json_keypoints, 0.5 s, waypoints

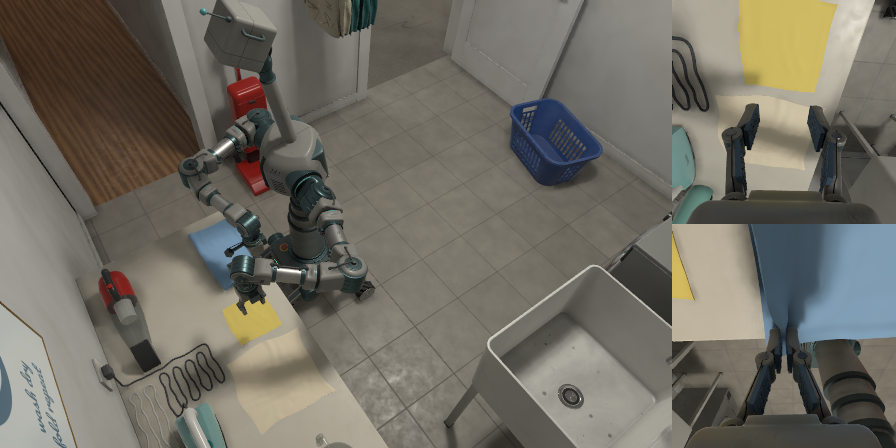R 314 205 796, -1 4 -100, 2 -100 -4, 4. L 424 431 924, 0 0 -100, -100 -8 0, 55. Base. Camera 575 1180 2310, -32 -51 -80, -85 52 0
{"right": {"points": [315.2, 200.3, 916.0, 314.1, 216.8, 796.6, 314.5, 193.2, 795.6]}, "left": {"points": [423.4, 431.2, 1044.2, 386.7, 427.9, 924.1, 461.2, 434.0, 924.4]}, "base": [0.0, 0.0, 0.000]}

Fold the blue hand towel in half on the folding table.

{"right": {"points": [329.6, 190.0, 944.4, 328.6, 203.1, 824.7, 329.1, 183.1, 824.2]}, "left": {"points": [423.3, 431.2, 1044.4, 386.6, 427.9, 924.2, 461.1, 433.9, 924.5]}, "base": [0.0, -0.1, 0.000]}
